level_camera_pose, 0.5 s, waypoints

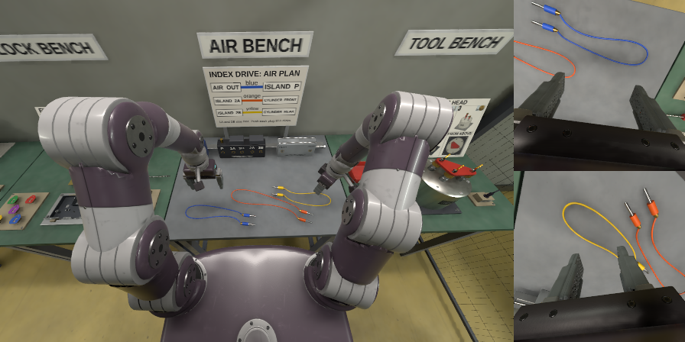R 267 655 391, -8 99 8, -72 -1 -69, 50. L -185 583 357, 0 100 0, -100 0 -3, 94. Base. Camera 783, 0 81 58, 100 0 0
R567664348492599508428499431050 L454646339500600500400500497094 B500500500

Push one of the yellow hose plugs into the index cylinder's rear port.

R532684361480598503482500402033
